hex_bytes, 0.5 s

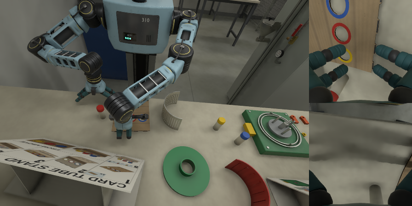R -237 560 487, -7 100 0, 100 7 7, 112, tips 18 -95 113, 19 94 113, -19 94 113, -19 -94 113. L -80 541 340, -2 94 33, 6 33 -94, 40, tips 18 28 112, 19 -28 113, -19 -28 112, -19 29 113. Base. Camera 574, 6 75 66, 100 -8 0

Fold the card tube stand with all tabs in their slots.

8078048977FA7FC8090008008008008008008008008008008008008008098368D780D7F4801A48800800800800800800800800800800800800800800800
